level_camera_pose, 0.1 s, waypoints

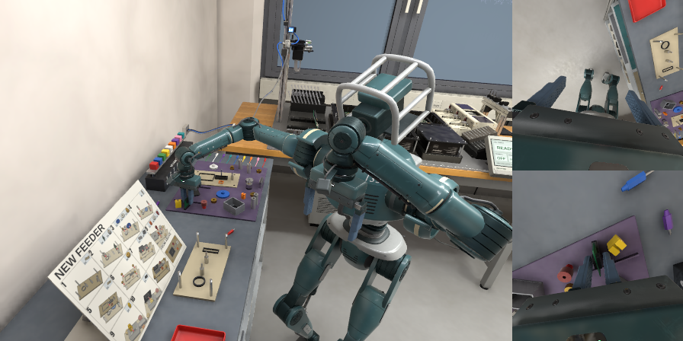R -247 785 1136, 0 100 0, -94 0 33, 20. L 187 443 584, 0 100 0, -69 0 72, 110. Base. Camera 824, 3 48 88, 100 -5 0
R438696534500600500406500533020 L547611396500600500431500572110 B500500500

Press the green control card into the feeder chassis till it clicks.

R438697534500600500406500533020
